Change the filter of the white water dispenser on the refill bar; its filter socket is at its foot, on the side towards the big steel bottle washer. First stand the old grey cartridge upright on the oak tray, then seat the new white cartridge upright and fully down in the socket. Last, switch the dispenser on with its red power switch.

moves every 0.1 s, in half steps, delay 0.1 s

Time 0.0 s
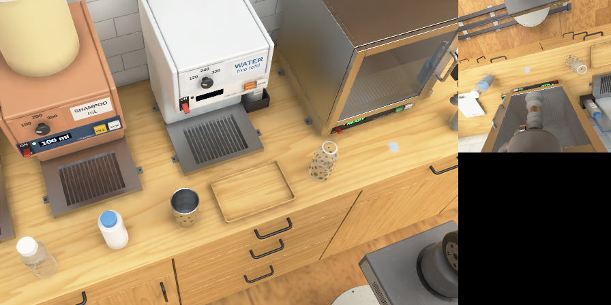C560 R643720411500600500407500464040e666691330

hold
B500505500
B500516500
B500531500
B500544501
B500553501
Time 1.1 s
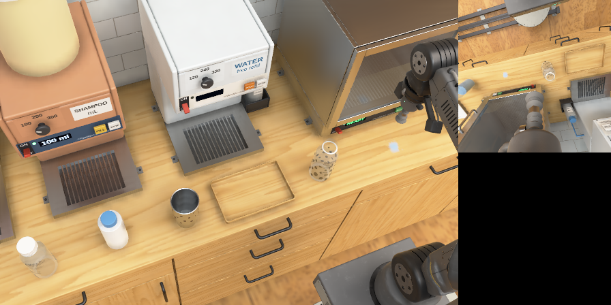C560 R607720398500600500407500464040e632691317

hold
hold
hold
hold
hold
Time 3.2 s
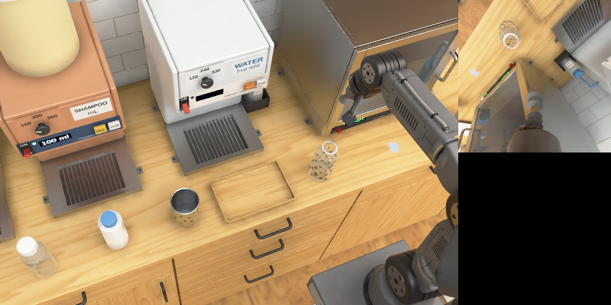C560 R584742430483593533405476519040e623690330

R437560571518552542500
R438560567519552549500
R439560561516552552500
R442556554515550556500e469512543
R448554545515548558500e465514540
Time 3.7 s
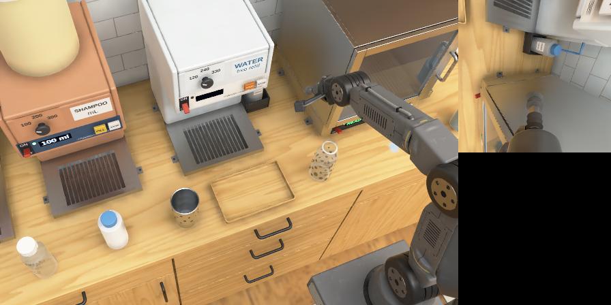C560 R568759449470575559443436551040e618692344

R454550536512546560500
R462546529510542563500
R467542522510538563500e471518541
R477538514510534561500e468520536
R478532506510528561500e469522534
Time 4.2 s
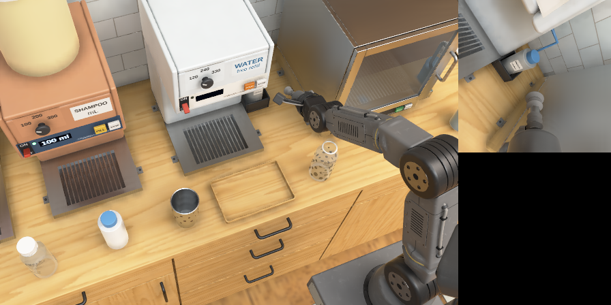C560 R557772458463546580510416553040e609696355

R484528501509524559500e469522533
R489526494507518555500e470522529
R494520491508516551500e472522527
R496516489509512547500e475520524
R498514487508508540500e478520520
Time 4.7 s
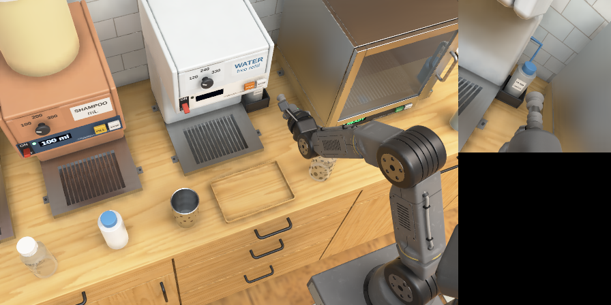C560 R554779457463519591561431539040e601702364

R501512486505506536500e480518516
R501508486504504529500e483514513
R500506488505504524500
R502506492505502517500
R501504494502500511500
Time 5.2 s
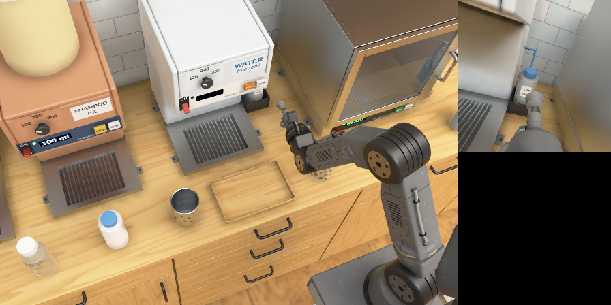C560 R554782453464502593581450532040e596706368

hold
hold
hold
R499506506
R496514511
R492524519
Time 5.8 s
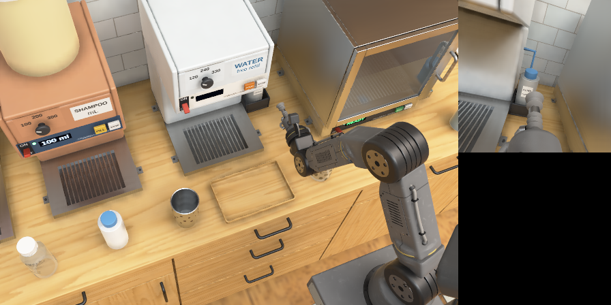C560 R554783453464500593582453532040e596707370

R489530522
R486540528
R483546531
R482546537e473546533
R481542543e473548531
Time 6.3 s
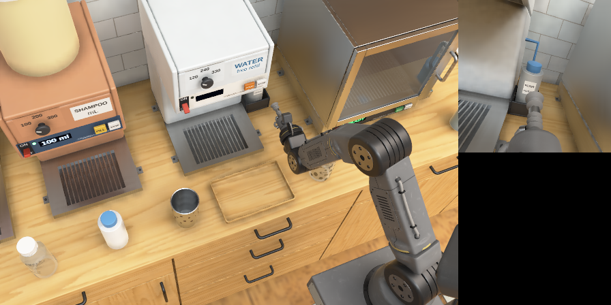C560 R551792460464500593582453532040e591716378

R481542543
R484544540
R484542540
R482540539
R483528535
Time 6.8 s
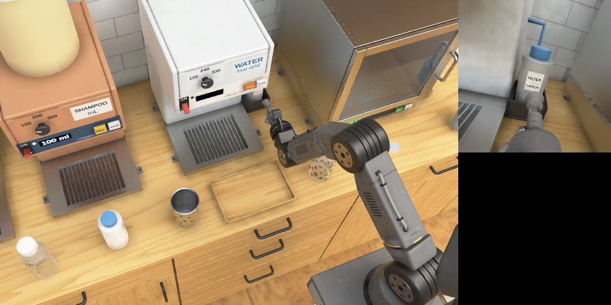C560 R546804472464500593582453532040e586729387

R485512532
R489502526
R492500519500500500460
R493500513
R496500509
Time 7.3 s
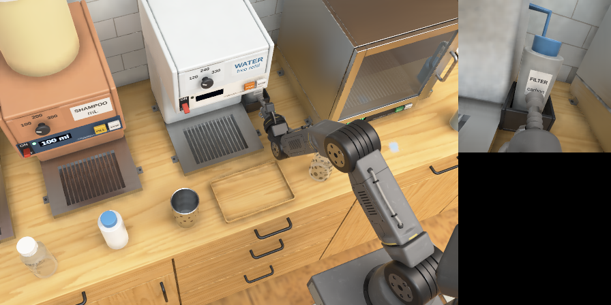C560 R543808481464500593582453532040e585736391

R496498507
R496498507
R497500505
R497500505
R497500505
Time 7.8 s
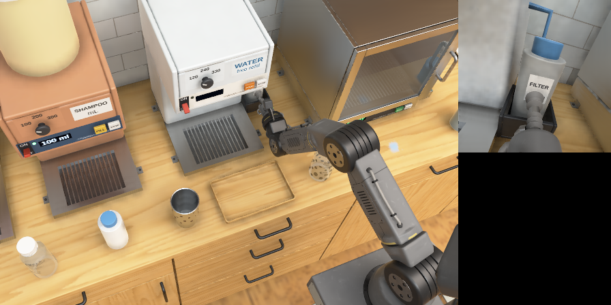C560 R542808483464500593582453532000e585738392

R499500504
R500500502
hold
hold
hold
hold
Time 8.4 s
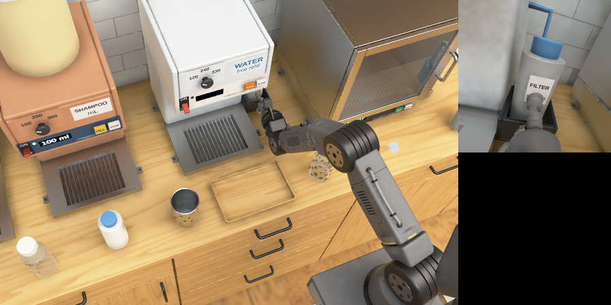C560 R541808484464500593582453532000e585738392

R500494498
R500488498
R500482500
R500478502
R500470502e498482487
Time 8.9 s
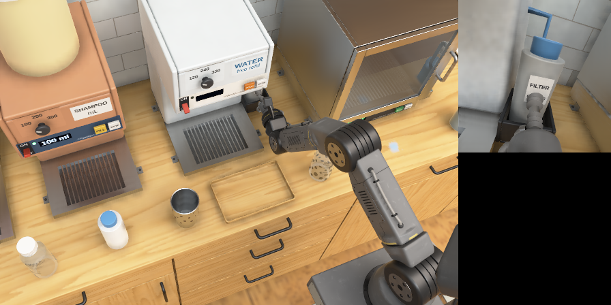C560 R541805484464501593582453532000e585736391

R502466500
R500464498
R502464498
R502464498
R503466496
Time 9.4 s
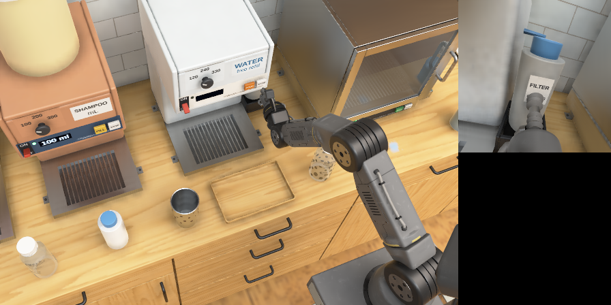C560 R541796484464501593582453532000e587730388

R505470495
R506478493
R505484495
R503488496
R500492498
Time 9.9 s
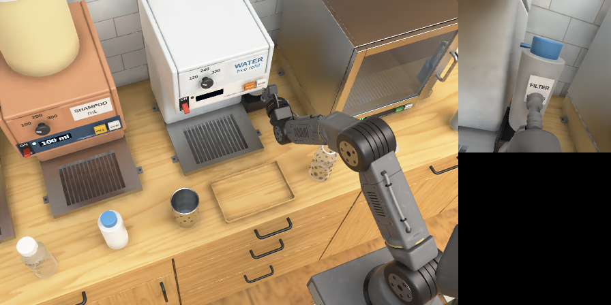C560 R543789482464501593582453532000e589725385

hold
hold
hold
R504500489
R506498479
R512496472
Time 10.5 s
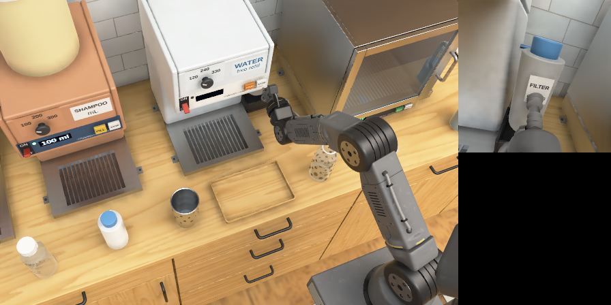C560 R543789481464501593582453532000e589723384

R517494465
R521496455
R521496445e503472474
R522496439
R521498437
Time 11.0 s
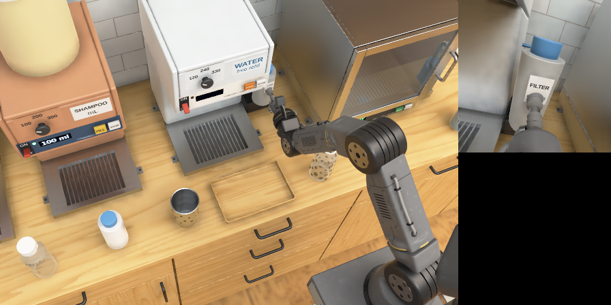C560 R548788470464501593582453532000e591717379

R515500438502496502500
R506504438502492502500
R500506439500488500500
R494506438500484500500
R489508434500480500500
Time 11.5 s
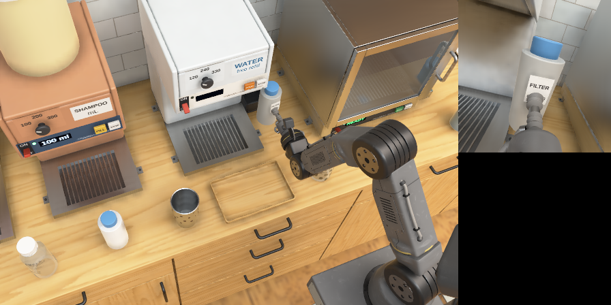C560 R550788452458500591580453537000e593711373

R487510434500480500500
R488510436500480500500e496494487
R492510437502478500500e496496491
R492512437502476500500e496500497
R491514441500476500500
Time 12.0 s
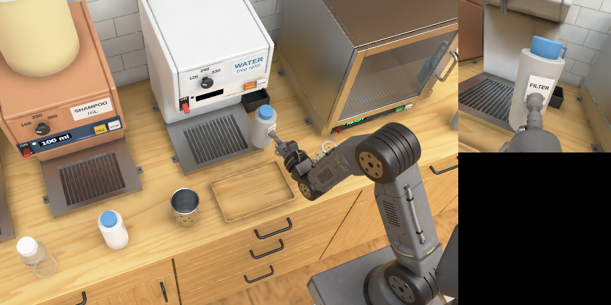C560 R547791433441500581571453552000e593709370

R491514441500474500500
R493512442500474500500
R493514445500474500500
R492516449500472500500
R492520449500474500500
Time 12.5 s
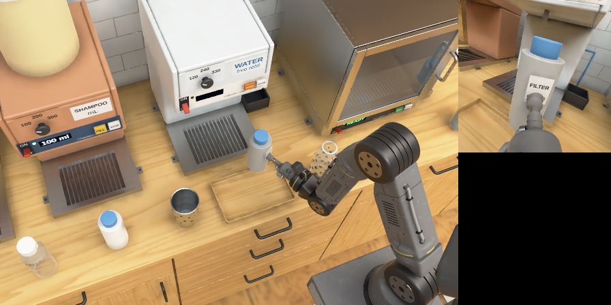C560 R544795417424500564557453568000e592710371

R494526448500476500500
R495532456500480500500
R498532469500486502500e474530519
R500526478502492502500
R501520486502494500500
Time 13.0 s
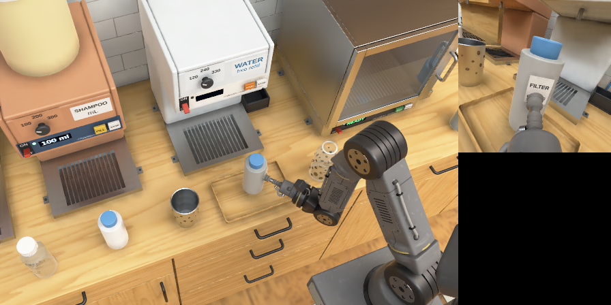C560 R542803404412500548542453578000e588715375

R501516494
R500512500
R500508500
R500506500
R500506500
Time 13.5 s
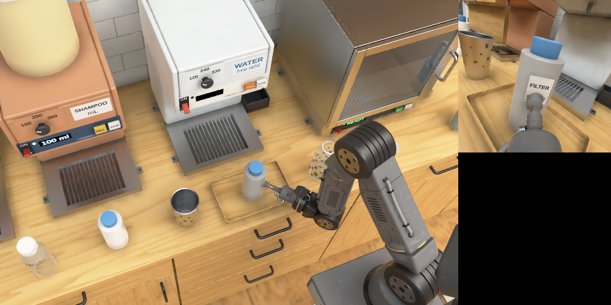C560 R542807403411500545540453579000e586720378

R500504500
R500502500
R500502498
hold
R500500500
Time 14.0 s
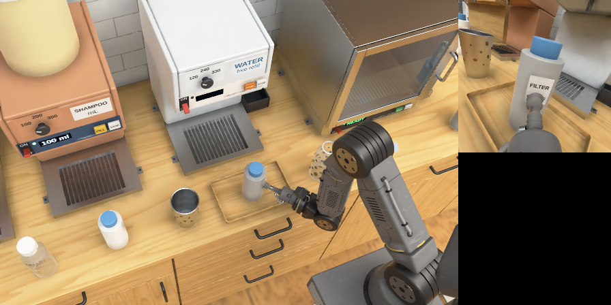C560 R542808402411500545540453579000e585721379

hold
hold
hold
R500500500498500500530
hold
hold
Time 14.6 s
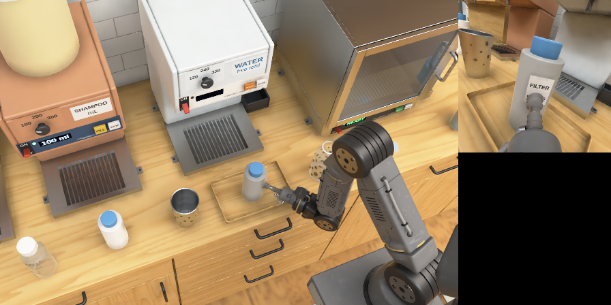C560 R542808403411500545540453579000e585721379

hold
hold
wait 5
R502500500
R504502499
R507502497
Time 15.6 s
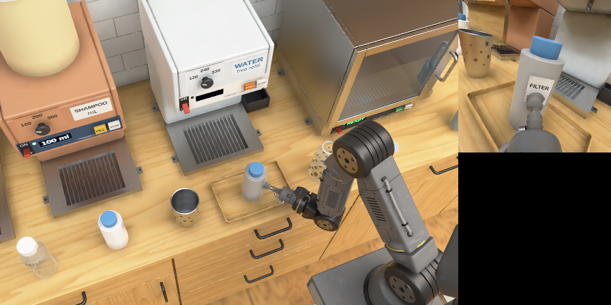C560 R543808403411500545540453579040e585721379

R509500494
R512500492
R511498494
R511496494
hold
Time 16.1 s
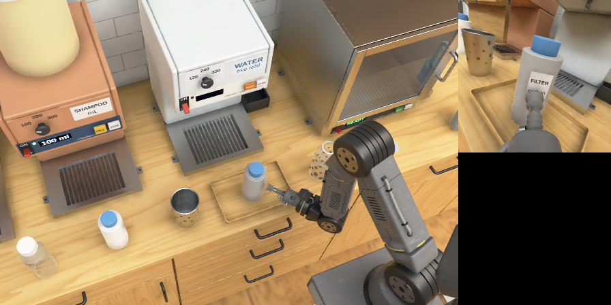C560 R545808401411500545540453579040e586721380

hold
hold
R498496491502496500500
R493494482502492500500
R487494471500488500500
